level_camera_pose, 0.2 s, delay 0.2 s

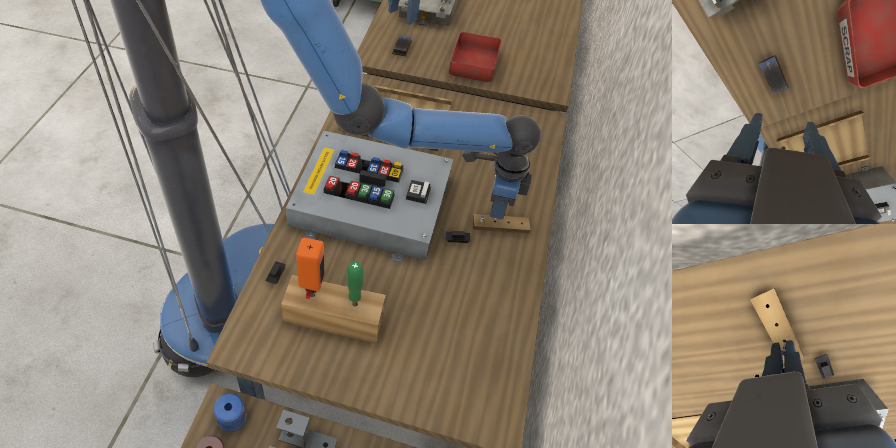R 358 1052 896, 1 100 0, -31 0 -95, 8. L 177 936 1486, 0 100 0, 63 0 -78, 60. Base. Camera 1102, 0 78 63, 100 0 0
R589763474501600500469500405008 L544734621500600500563500422060 B500500500

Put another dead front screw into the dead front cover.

R580747480501600500469500405000
